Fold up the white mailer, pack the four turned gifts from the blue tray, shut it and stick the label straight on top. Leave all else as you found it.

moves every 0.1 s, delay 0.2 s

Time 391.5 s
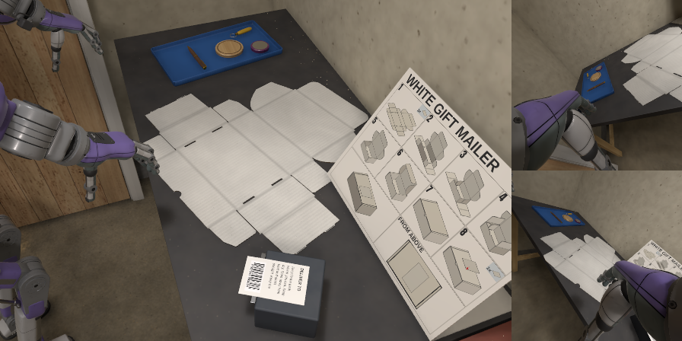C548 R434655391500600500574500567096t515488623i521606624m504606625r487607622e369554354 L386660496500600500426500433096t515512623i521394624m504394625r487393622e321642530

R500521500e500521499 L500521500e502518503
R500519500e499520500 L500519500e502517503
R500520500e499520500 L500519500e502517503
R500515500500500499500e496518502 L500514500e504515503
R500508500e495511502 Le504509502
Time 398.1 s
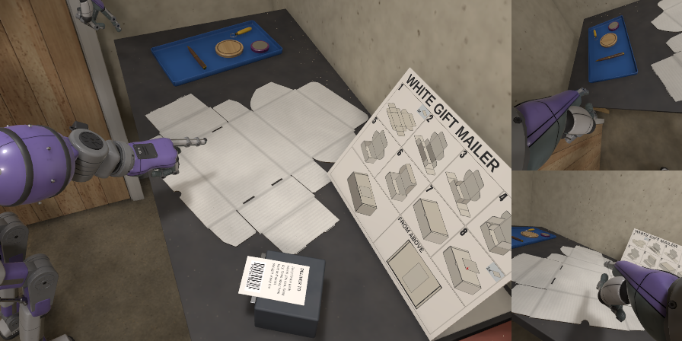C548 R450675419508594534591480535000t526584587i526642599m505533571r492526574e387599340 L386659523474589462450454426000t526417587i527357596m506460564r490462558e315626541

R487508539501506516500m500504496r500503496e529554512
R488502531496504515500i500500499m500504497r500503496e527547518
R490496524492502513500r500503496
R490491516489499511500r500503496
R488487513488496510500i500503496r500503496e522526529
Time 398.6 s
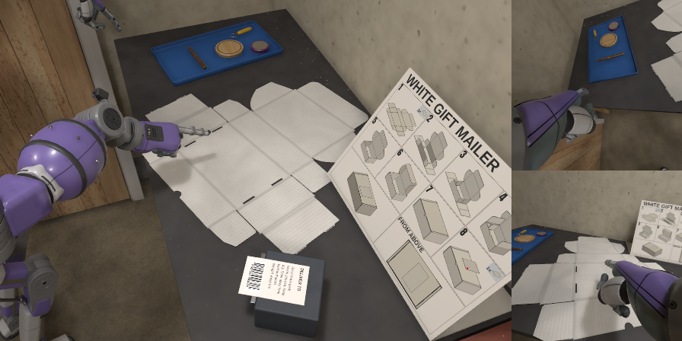C548 R445680439488591539598504521000t526584587i527645596m505539565r491529567e402627343 L386660523474589462450454426000t526417587i527357596m506460564r490462558e315626541

R484484512487493510500r499504497e522519532
R481481511487491509500r499504497
R480480508487489508500i500502497r499504497
R480479505488488507500
R481479503488488505500
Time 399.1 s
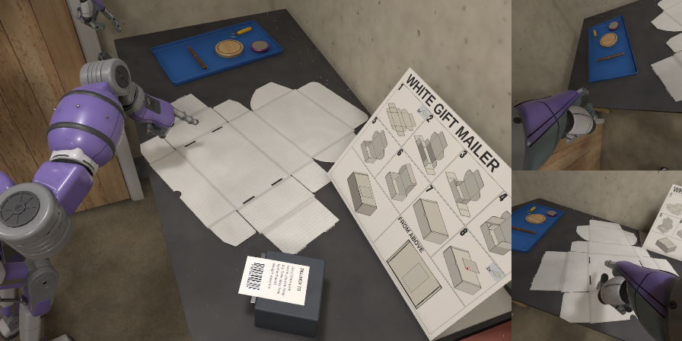C548 R437673445469593518593527525000t526584587i527644596m505540564r490535561e413639358 L386660523474589462450454426000t526417587i527357596m506460564r490462558e315626541

R483480501490489504500
R486482500491490503500
R489486500493492503500
R492490500495494502500
R496494499497497501500
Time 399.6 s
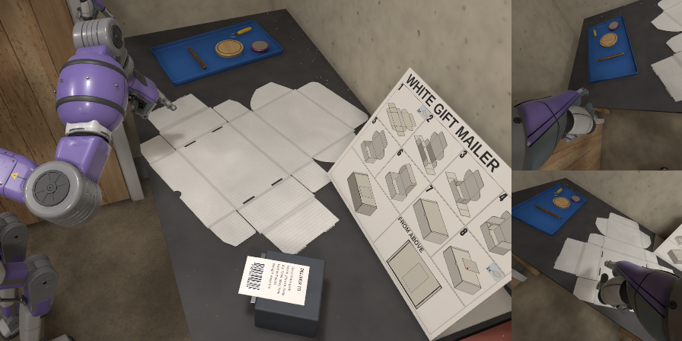C548 R427662446459591494584540536000t526584587i526643597m505540564r490538559e420640371 L386660523474589462450454426000t526417587i527357596m506460564r490462558e315626541

R499497499
hold
hold
hold
hold
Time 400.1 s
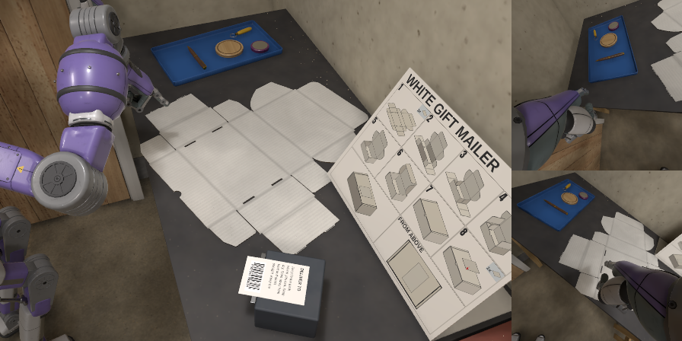C548 R425659445458590487581544539000t526584587i526643597m505540564r490538559e421639375 L386660523474589462450454427000t526417587i527357596m506460564r490462558e315626541

B500497501
B500494501
B499491502
B499489502
B499485503
B499482504
B499480505
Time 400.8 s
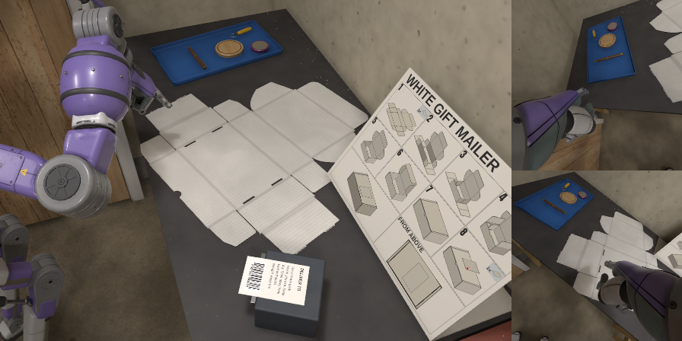C548 R427659444458590487581544539000t526584587i526643597m505540564r490538559e423639373 L387660521474589462451454426000t526417587i527357596m506460564r490462558e317626539

B499478505
B499475506
B499472506
B498470507
B498468507
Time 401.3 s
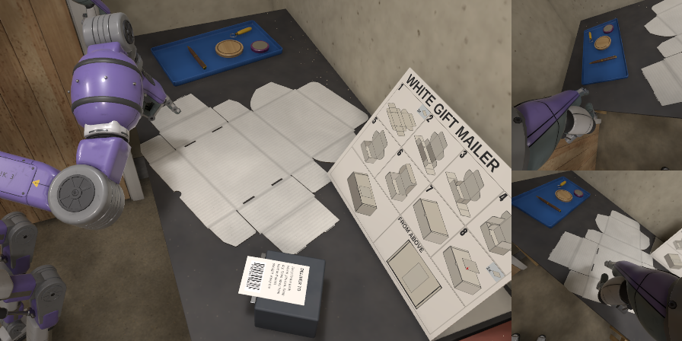C548 R433659438458590486580544540000t526584587i526644597m505540564r490538559e431639367 L392660514475589461452454425000t526417587i527357596m506460564r490462558e321626531

B498466507
R499500500500499500500 B498464508
B498463508
R500500500 B498462509
B498460509
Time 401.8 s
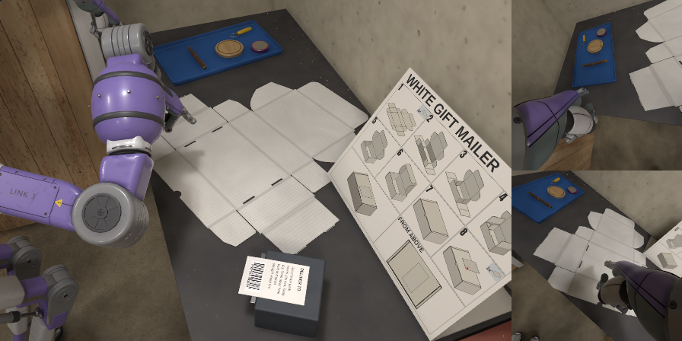C548 R443659428459590485579544543000t526584587i527644597m505540564r490538559e443639357 L400660503476589461454454424000t526417587i527357596m506460564r490462558e329626518

B498459509
B498459509
B498458509
B498457509
B498457509
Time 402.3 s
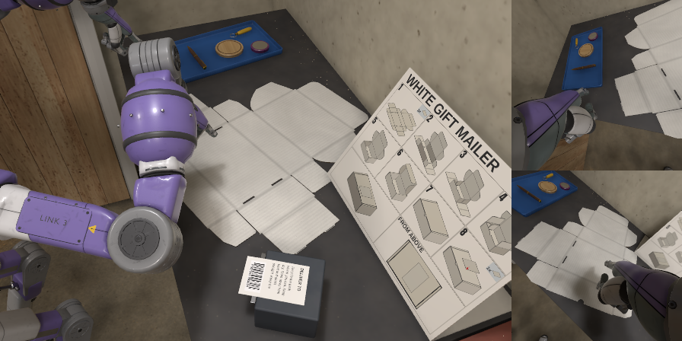C548 R456659417459590483578544546000t526584587i527644597m505540564r490538559e458639346 L411660491477589460456454423000t526417587i527357596m506460564r490462558e339626504

B498457510
L500500500 B498458510
B498459509
B498460509
B498460509
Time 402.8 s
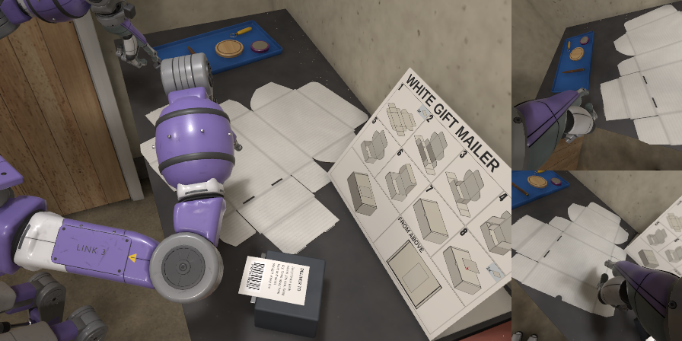C548 R470659406460590482576544548000t526584587i527644597m505540564r490538559e474639335 L422660478479589459459454421000t526417587i527357596m506460564r490462558e350626488

B498462508
B498463508
B498465508
B498467507
B498469507
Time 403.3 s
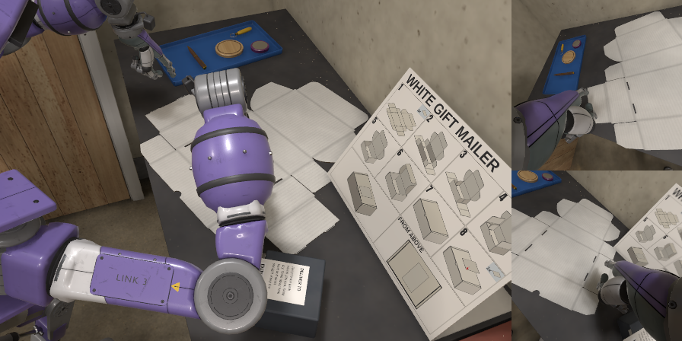C548 R483659395460590481574544551000t526584587i527644597m505540564r490538559e490639325 L434660466480589459461454420000t526417587i527357596m506460564r490462558e361626474

B498471506
B499473506
B499475506
B499478505
B499481504
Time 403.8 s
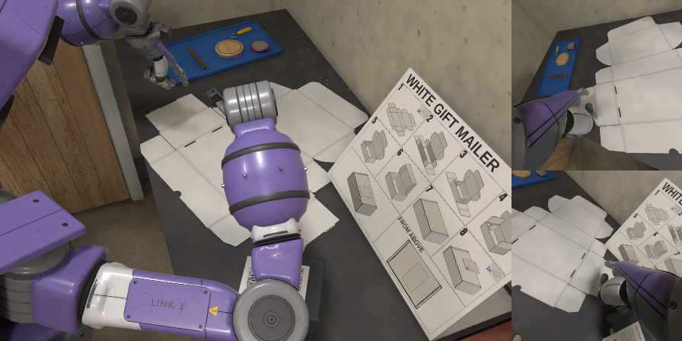C548 R494659388461590480573544552000t526584587i527644597m505540564r490538559e502639318 L442660457481589458463454419000t526417587i527357596m506460564r490462558e370626464

B499484503
B499486503
B499489503
B500493502
B500496501
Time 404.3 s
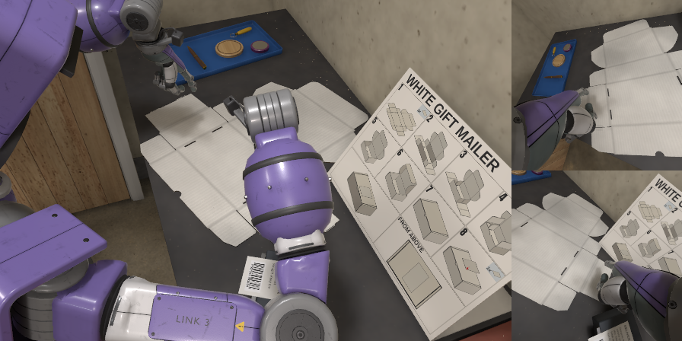C548 R500659383461590479572544553000t526584587i527644597m505540564r490538559e509639313 L448660452481589458464454419000t526417587i527357596m506460564r490462558e375626457

hold
hold
R509510511499500500500e501498506 L503509515e498495500
R518520522498500500500e502496513 L506519531e500498499
R523526528497500500500e502499518 L508524540e505504498
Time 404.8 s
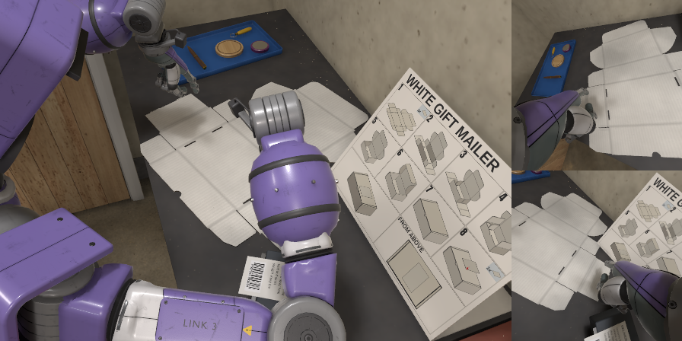C548 R502659382461590479572544554000t526584587i527644597m505540564r490538559e511639312 L449660451482589458465454419000t526417587i527357596m506460564r490462558e376626456

R522527527498501499500e501502520 L510525540
R520528524498501499500 L510526537
R518530520498500499500 L508529534500500500500
R514533517499500499500 L507533529
R511535514499500499500 L506537523
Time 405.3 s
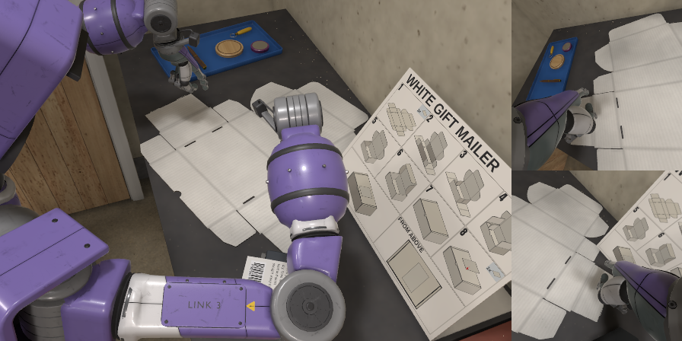C548 R512671394461589475573546551000t526584587i527644596m505540564r490538559e512640321 L453671469481588457465453419000t526417587i527357596m506460564r490462558e380628455

R506524509 L504526513
R502510503
hold
L500500500
hold
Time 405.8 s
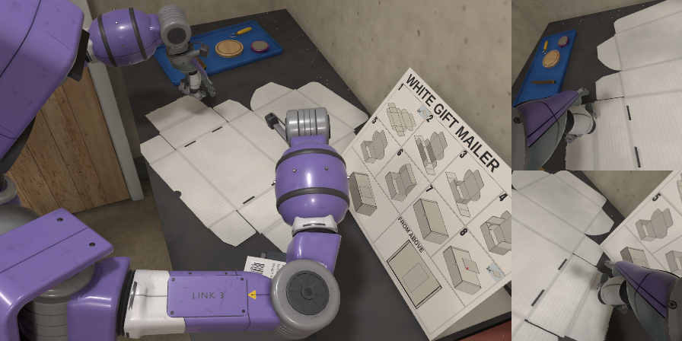C548 R517684400462588473573547550000t526584587i527644596m505540564r490538559e511644326 L456684478481588457465453419000t526417587i527357596m506460564r490462558e385634454

R500501500 L500502500
R500508501500501500500 L499509498
R501516501 L498516497
R501518501 L498519497
R500514500 L498516498
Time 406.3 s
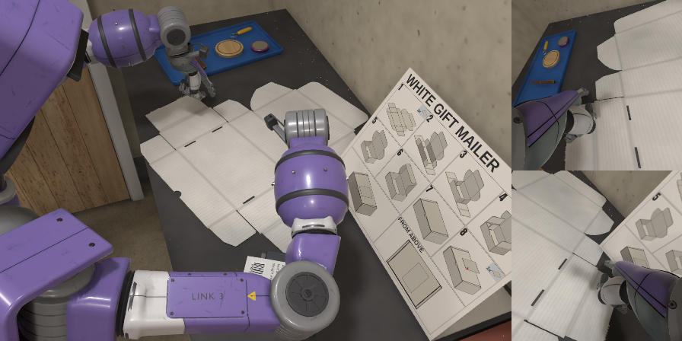C548 R517685400462589474573546550000t526584587i527644596m505540564r490538559e511645326 L455685478481589457465453419000t526417587i527357596m506460564r490462558e384635454

R496508500 L497509497
R492504501i501503496 L494504496i500501501
R490502502i502505493 L493504496i499502503
R487501502i504504493 L492503496i497505507
R478500501499501501500i505503494 L485502498499501501500i496505507
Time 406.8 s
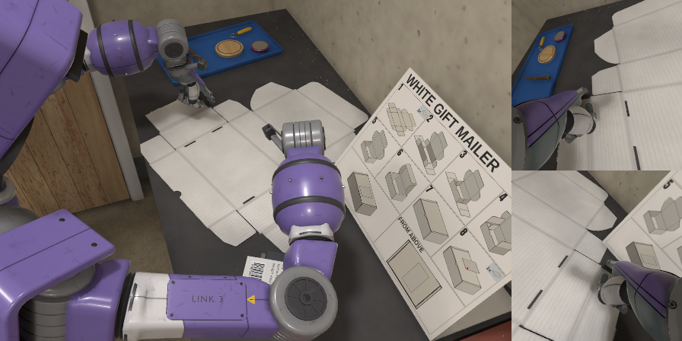C548 R516691400462589475574546550000t526584587i525647593m505540564r490538559e510647325 L454690477482589458464454418000t526417587i528355594m506460564r490462558e382638454

R469500501500502501500 L478502500499502501500i495507509
R464500499500503500500 L473502502498503501500i495510510
R464501497500504500500i500502497 L473502501498503502500i495506507
R466501495499504501500i498501498e500499500 L472503500498504502500i496501501
R467501493499504501500i495500500 L472504500498504502500i498499498
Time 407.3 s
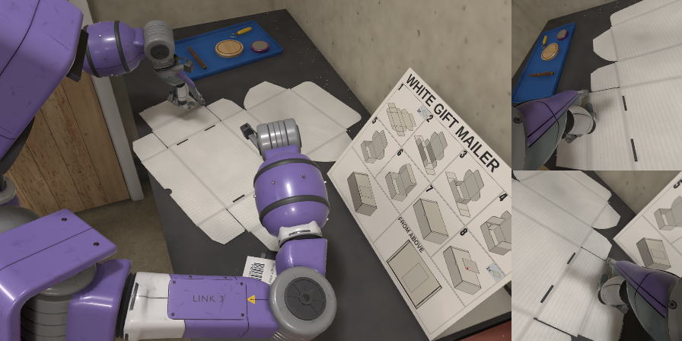C548 R503691400461589476575546548000t526584587i530650588m505540564r490538559e510649326 L447690476482590460461456419000t526417587i526357597m506460564r490462558e372639457

R467500492500504501500i494495508 L470504502498505502500i500495493
R466501492500505501500i494488515 L470504503498506502500i501495493
R466501494499505501500i497488515 L471503506498507502500i502495493
R464502495499505501500i502487515 L473502511498507502500i502495493
R463502498499505501500i507486514e498500516 L480501517498507501500i501496493
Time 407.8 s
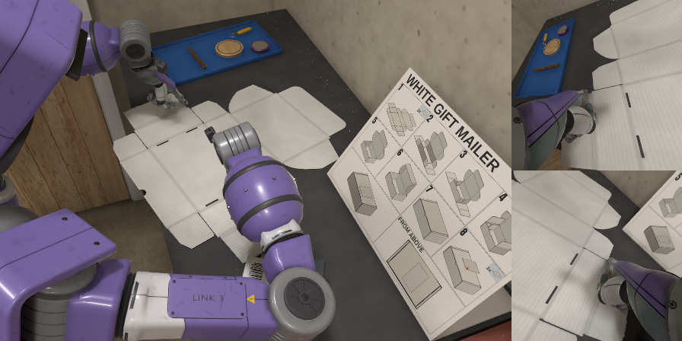C548 R486691397460589479579545542000t526584587i524649590m505540564r490538559e510650326 L433691477477590462454456423000t526417587i527353593m506460564r490462558e359640458

R463502501499506502500i511486513e499492521 L486500522498506501500i499498497
R463502509498506503500i511486512e499487529 L489499525499505501500i497504506
R464503516498506503500i509491508e496486536 L490500525500505501500i498508511
R466503521498505503500i505494505e493485539 L491500525500504500500i498511515
R469504524498504503500i500499501e490490539 L491501524500503500500i498513514
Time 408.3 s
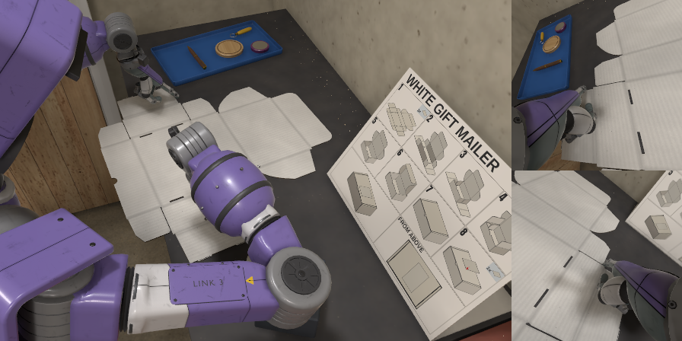C548 R468690398459590485584544533000t526584587i530640600m505540564r490538559e509648335 L423691486472589463446454430000t526417587i528349586m506460564r490462558e354640458

R472504527498503503500i494503497e488493537 L489503524500503501500i496513514
R474503526499503503500i490505494e487491534 L489504522i494512511
R483503518i491505494e492493520 L491505515499501502500i491507507
R493502509i495502497e497496508 Li489501501
Ri503499503 Li487495494
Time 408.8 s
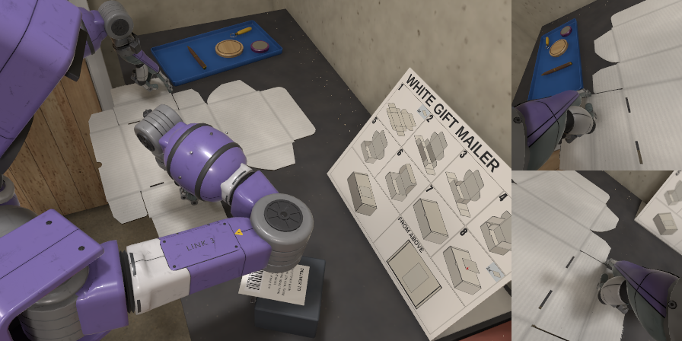C548 R454691409457590488586544525000t526584587i524645595m505540564r490538559e504642355 L419690498471590467440456433000t526417587i529362602m506460564r490462558e355639458

Ri512494508 L498506500i489491488
R501500501i512490511 L499504501i494491487
R505496501i512487513 L501497501i505491487
R509491500i512488511 L503488501i514495494
R509483501i508490508 L503480501i513501503
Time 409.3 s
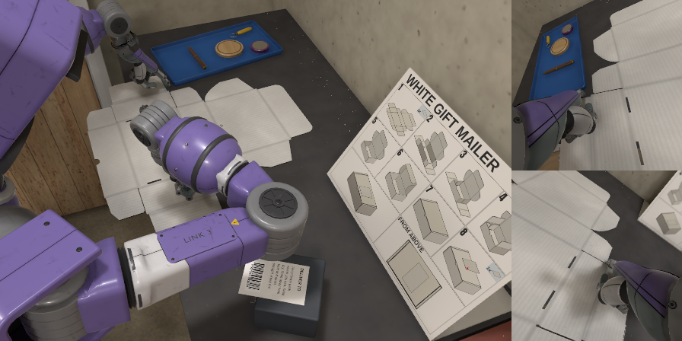C548 R452691411457589488586545524000t526584587i525645595m505540564r490538559e503640357 L418691500470589466440455434000t526417587i516354592m506460564r490462558e356639458

R506477501i502500500e502483498 L502479500i513507509
R503483501i494508493e502484498 L501485500i507512514
Ri492510492 Li498506508
R500500500i493507494 Li493501502
Li493498498
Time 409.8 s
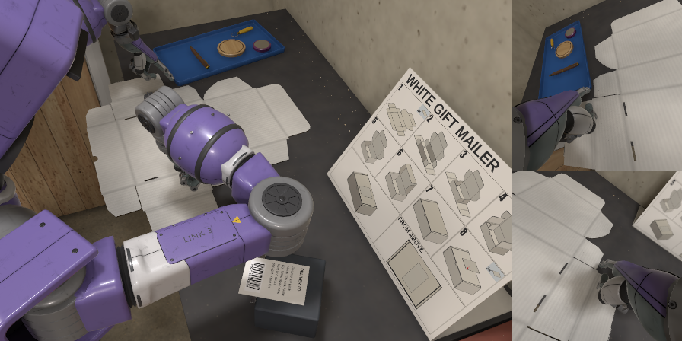C548 R455683412456589488585546525000t526584587i534637603m505540564r490538559e505635355 L418683500469589465441454434000t526417587i534356596m506460564r490462558e358635458

hold
R500500501i499501498 L499500500i499499498 B500501499
R501500501500499500500i500501498 L498500500500499500500 B500502497
R501500502i500502497 L496500500 B499504494
R501500502500498500500 L495500500500498500500 B498506491
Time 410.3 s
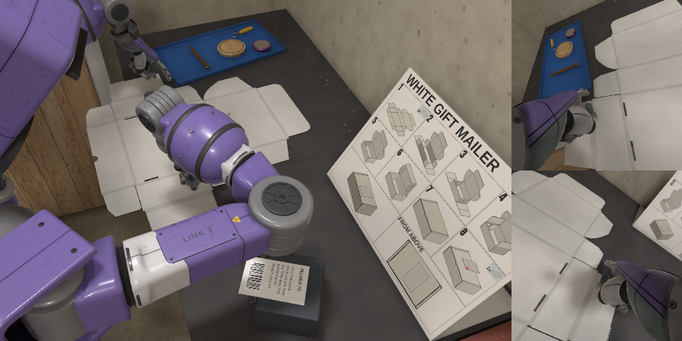C548 R455683412456589488585546524000t526584587i527643597m505540564r490538559e505634355 L419683500469589465441454434000t526417587i527357597m506460564r490462558e358635459

R500500502500498500500i500504495 L494500499500498500500 B498508489
R500500503500497500500 L492501499500497500500 B498509487
R501500504500497500500 L491501499500497500500 B498511485
R502500504500496500500i500500499 L491500499500496500500 B498512483
R502500504500496500500 L490500499500496500500 B498513482
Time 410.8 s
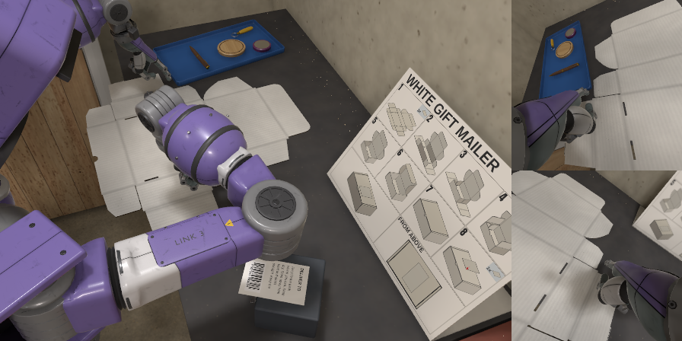C548 R455683412456589488585546525000t526584587i527645596m505540564r490538559e502634353 L418683500469589465441454433000t526417587i527357596m506460564r490462558e356635461

R502500505500496500500 L489500499500496500500 B497514480
R502500505500496500500i501503497 L488500499500496500500e487498500 B497515478
R501500505500496500500 L487500499500495500500e486496500 B497516478
R502500505500495500500i501502497 L488500499500495500500 B497517477
R502500506500495500500i500498502 L488501499499495500500 B497517476
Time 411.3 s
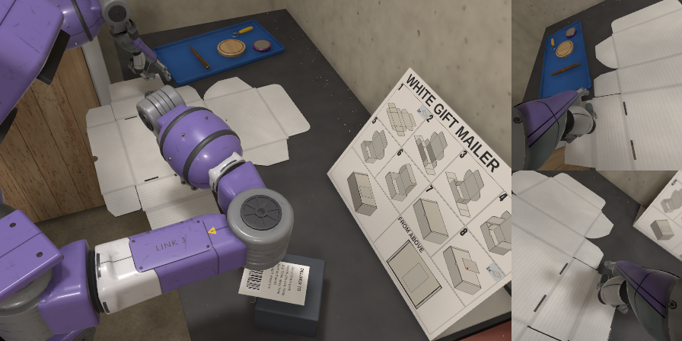C548 R455683412455589487585546525000t526584587i526643598m505540564r490538559e497634349 L418683500469589466442454433000t526417587i527357596m506460564r490462558e353636466

R502500506500495500500 L487500499499495500500 B497517476
R502500506500495500500 L487500498500495500500 B496517476
R502500505500495500500 L487500499500495500500 B496517476
R502500505500495500500 L487500499500495500500 B497517476
R502500505500496500500 L488500499500496500500 B497516477
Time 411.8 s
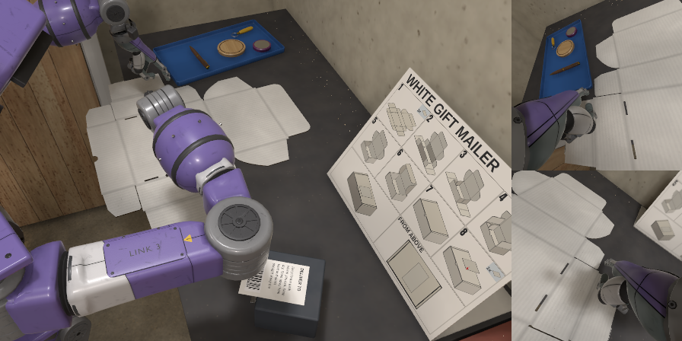C548 R455683412455588487585547525000t526584587i527643597m505540564r490538559e489635345 L418683500470589465442454433000t526417587i527357596m506460564r490462558e349635472

R502500506500496500500 L489500499500496500500 B497515479
R502500504500496500500 L490500498500496500500 B497514481
R502500503500496500500 L490499498500496500500 B497513482
R501500504500497500500 L491500500500497501500 B498512483
R501500504500497500500 L492500500499497501500 B498510485
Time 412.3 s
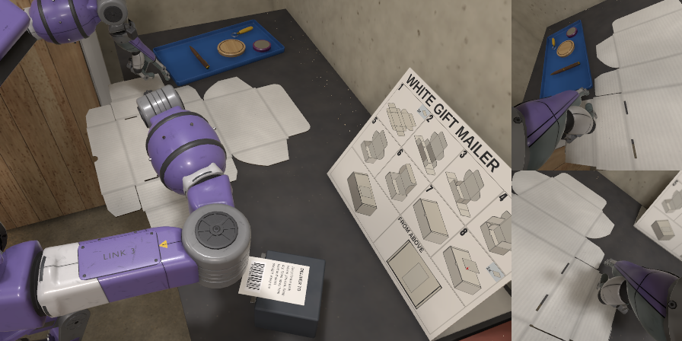C548 R455683412455588487585547525000t526584587i527643597m505540564r490538559e482634342 L417683500470589465442454433000t526417587i527357596m506460564r490462558e346635478

R502500503501497500500 L494500499499497500500 B498509487
R501500502 L494500499500498500500 B498507490
R501500501500499500500 L495500499 B499506492
L497501500500499500500 B500504494
R501501501500499500500
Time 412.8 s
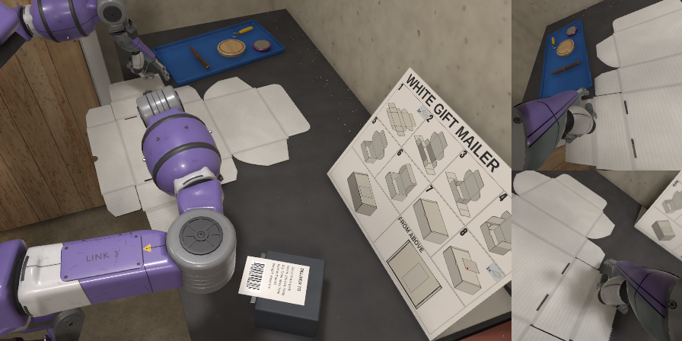C548 R454683412455589487585546525000t526584587i527643597m505540564r490538559e477635340 L417683500470589465442454433000t526417587i527357596m506460564r490462558e345635482

R500500500
L500499499
hold
hold
hold
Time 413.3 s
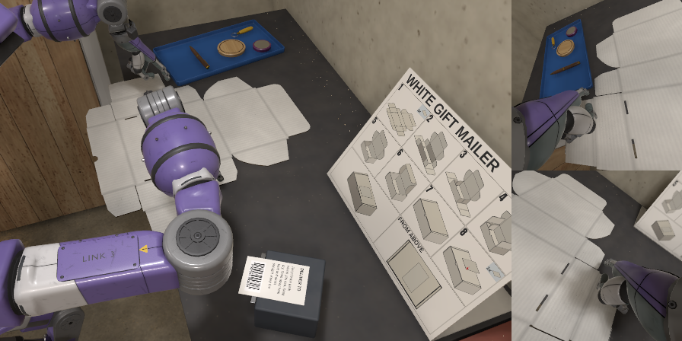C548 R455683412455589487585546525000t526584587i527643597m505540564r490538559e477635340 L417683500469589465442454433000t526417587i527357596m506460564r490462558e345635483

hold
R500501500 L500501500
Re499498499 Le500497499
hold
Re498493499 Le500491499
Re498493499 Le500490499
Re497490498 L500500500e500488498
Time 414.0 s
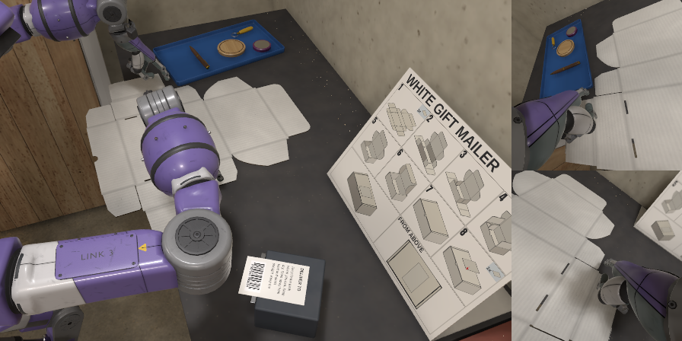C548 R455682412455589487585546525000t526584587i527643597m505540564r490538559e476634339 L417683500470589465442454433000t526417587i527357596m506460564r490462558e345634483

R500502500e497491498 Le500489498
R500502500e497489499 L500501500e500487498
Re497489499 Le501487498
Re496489499 Le501486497
Re495488499 Le502485497
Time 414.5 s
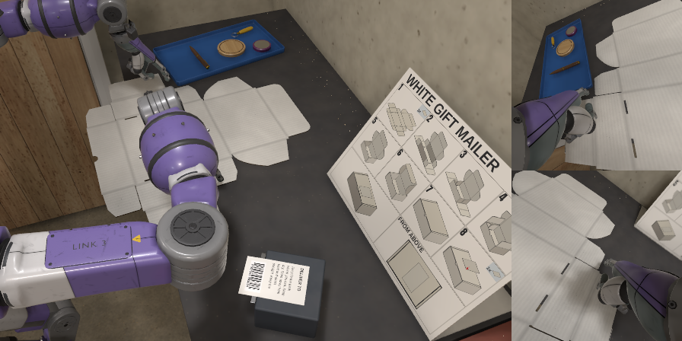C548 R455683412455589487585547525000t526584587i527643597m505540564r490538559e475629339 L417683500469588465442453433000t526417587i527357596m506460564r490462558e345628482

Re495486499 Le502484497
Re495487499 Le502485497
Re494487499 Le503485496
Re494486499 Le504485495
Re493484500 Le504483495
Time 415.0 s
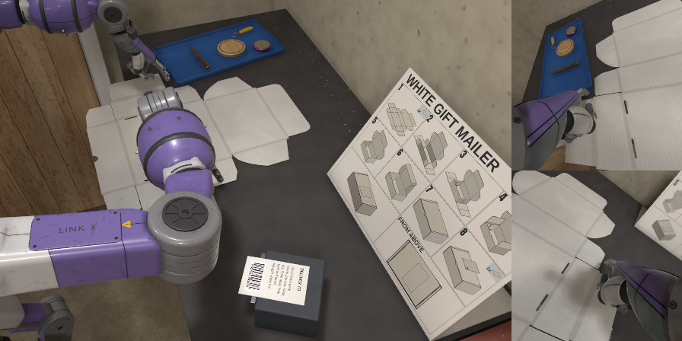C548 R455683412455588487585547525000t526584587i527643597m505540564r490538559e473623338 L417683500469588465442453433000t526417587i527357596m506460564r490462558e345621481

Re493485500 Le504485495
R500500500e493487500 L500500500e504487495
R499499500e493489500 Le504489495
Re494491500 L500499500e504491495
R501499500 Le503492496
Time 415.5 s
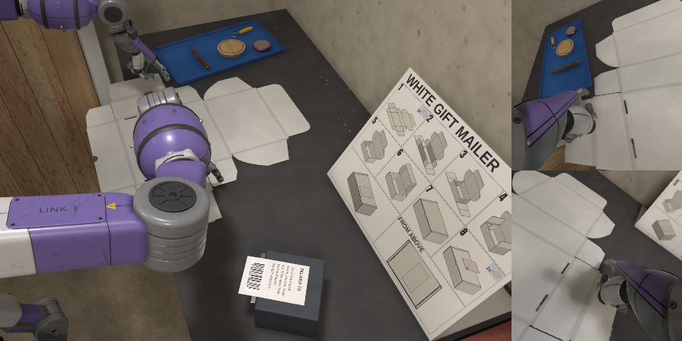C548 R455683412455588487585547525000t526584587i527643597m505540564r490538559e469615339 L417683500469588465442453433000t526417587i527357596m506460564r490462558e348613478

hold
R500499500 L500499500
hold
hold
hold
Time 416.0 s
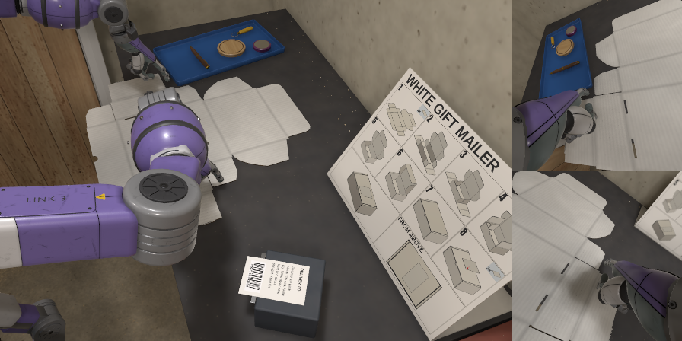C548 R455683412455588487585547525000t526584587i527643597m505540564r490538559e467613339 L417684500469588465442453433000t526417587i527357596m506460564r490462558e349610476

hold
hold
Re495515496
Re491529494
Re488534494
Re487534496
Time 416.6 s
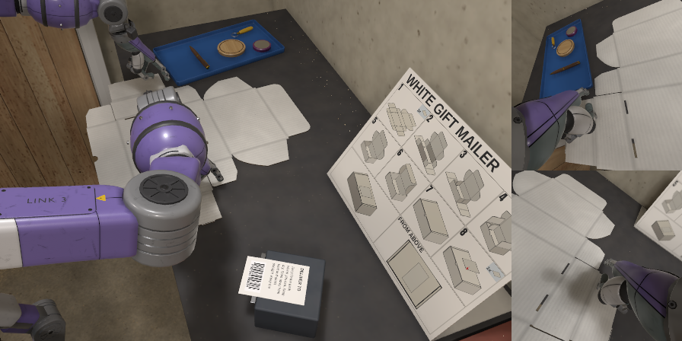C548 R455683413455589487585546525000t526584587i527643597m505540564r490538559e467614338 L417683500469589465442454433000t526417587i527357596m506460564r490462558e349610476

Re485532498
Re483532499
Re482531501
Re480531503
Re478529504
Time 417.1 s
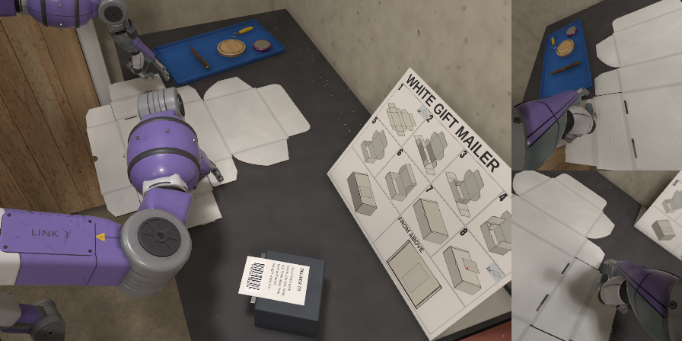C548 R455683412455589487585547525000t526584587i527643597m505540564r490538559e459631336 L417683500470589465442454433000t526417587i527357596m506460564r490462558e349610476

Re482521504
hold
hold
hold
R504490502 L505490502t498508511i498509510m500502509r500503509
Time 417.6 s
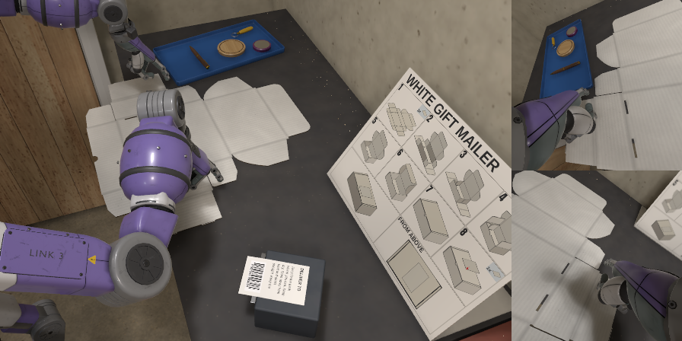C548 R455683412455588487585547525000t526584587i527643597m505540564r490538559e451643338 L417683500469589465442454433000t526417587i527357596m506460564r490462558e349610476

R508483503500499500500 L508481502500501499500t490548534i495551528m499486547r499490546
R510488497502493498500 L508484496502504496500t488571535i494553527m498455559r498451561
R510501489504486496500 L505495487503507493500t492561524i496539516m499455545r498445549
R510507483506482495500 L503501482504509491500t496543506m499467516
R510506483506481496500 L502502481504509490500t499520500m500482503r499482502
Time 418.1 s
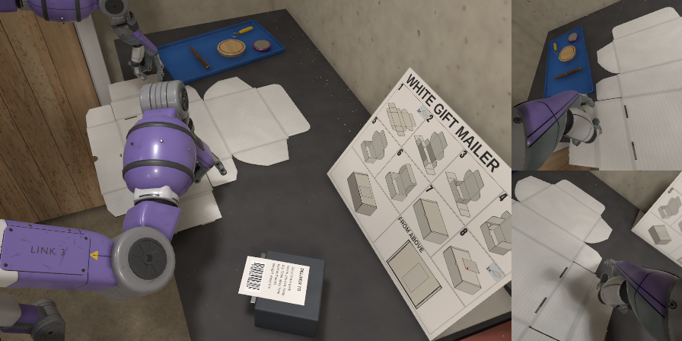C548 R457678413457589487584545529000t526584587i527643597m505540564r490538559e453641338 L420678500471590466439455434015t519454618i523397622m505450608r489455603e349608477

R511506485506482496500 L503502481503509490500
R512507486505482496500 L503502481503509490500m500493501
R513508486505482495500 L503503482503510490500
R513508487506482495500 L502503482503510490500
R515508487506482496500 L503502482503509490500
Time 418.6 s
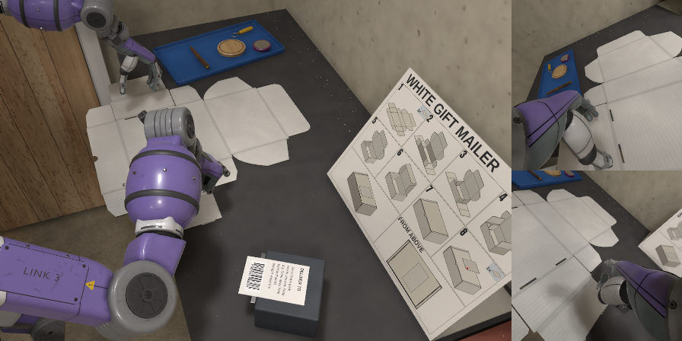C548 R463682404469594483573535559000t526584587i527643597m505540564r490538559e455641323 L422679491482596477423471443072t515496624i521410626m504410625r487409622e339609477

R516507488506482496500 L503502482504509490500
R517506489506482496500 L503502483504509490500
R517508490506482495500 L503502482503510490500
R518508491506482495500 L503501482503509490500
R518507493506482495500 L503502482503509490500
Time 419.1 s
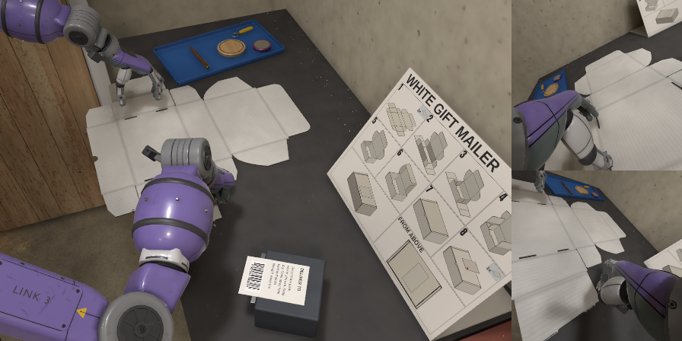C548 R471686398482597485552522582000t526584587i527643597m505540564r490538559e456639311 L423681482496599485411489456072t515497624i521410626m504409625r487408622e331610477

R518507494505482496500 L502503483503509490500
R518507495505482496500 L502503483504510490500
R519507497506482495500 L503503482504510491500
R519507498506482495500 L504503483503509491500
R517509501508482498500 L504503483503509490500
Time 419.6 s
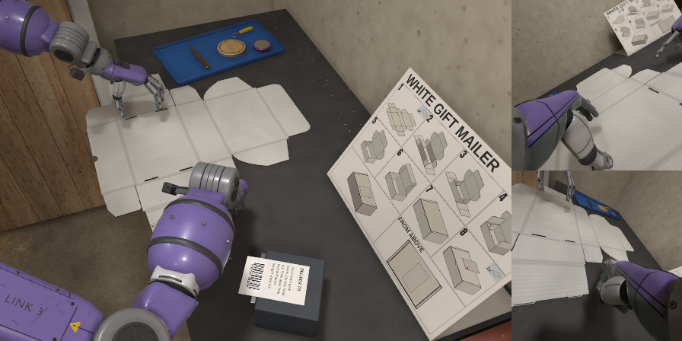C548 R481690395494599491524511596000t526584587i527643597m505540564r490538559e456637305 L425681474511599491405508472072t515497624i521410626m504409625r487408622e326612475

R514510504510483500500 L503504483504509490500
R512511506511483500500 L503503482504510490500
R511511507511484500500 L502505483503509491500
R511511508510484501500 L502512487502507492500
R511511509510484501500 L501519491502505494500
